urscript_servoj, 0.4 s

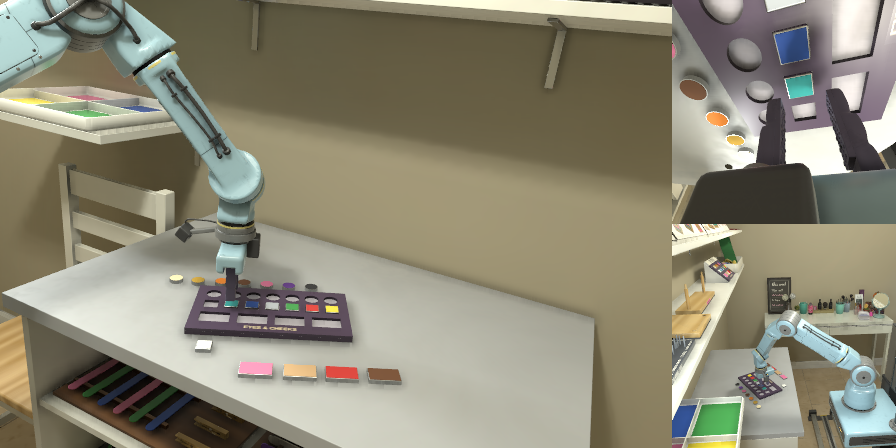R joints 12 53 -25 97 21 44 -7, 539 -259 48, 0 0 -100, -86 -51 0, 33. Torso joints 530. Camera -145 -758 478, 86 39 -34, 45 -89 10
servoj([0.2133, 0.9270, -0.4295, 1.6879, 0.3729, 0.7658, -0.1184])
rq_move(138)
set_torso([0.530])

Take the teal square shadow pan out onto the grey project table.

servoj([0.2296, 0.9634, -0.4082, 1.6798, 0.4001, 0.7273, -0.1227])
